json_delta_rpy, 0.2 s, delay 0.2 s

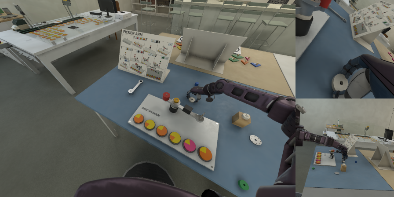R 576 -193 12, 0 0 -100, 63 77 0, 35, tips 13 13 104, 20 61 105, 6 59 105, -8 34 55, -18 33 50. Base. Camera 126 12 512, 62 12 -78, 19 -98 0

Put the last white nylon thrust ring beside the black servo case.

{"arm": {"position": {"x": -0.5, "y": 0.6, "z": 12.2}, "grip": 0.21, "thumb": {"thumb_x": 0.1, "thumb_y": 0.0, "thumb_z": 1.0}, "index": {"index_x": 0.0, "index_y": -1.2, "index_z": 0.1}, "middle": {"middle_x": 0.8, "middle_y": -2.2, "middle_z": 0.0}, "ring": {"ring_x": 0.0, "ring_y": 0.0, "ring_z": -1.4}, "little": {"little_x": 0.9, "little_y": 1.0, "little_z": -1.4}}}
